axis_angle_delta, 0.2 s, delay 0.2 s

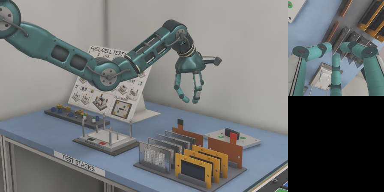R 687 -43 204, 5 -9 -99, -95 -32 -2, 20, tips 0 -18 153, 16 9 152, -16 9 153. Base. Camera -216 -1256 641, 49 83 -27, 86 -51 0

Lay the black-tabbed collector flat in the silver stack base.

position: 0.0 0.0 -3.9; gripper: 2.0; thumb: 0.0 0.0 0.0; index: 0.0 0.0 0.1; middle: 0.0 0.0 0.0
base: 0.0 0.0 0.0
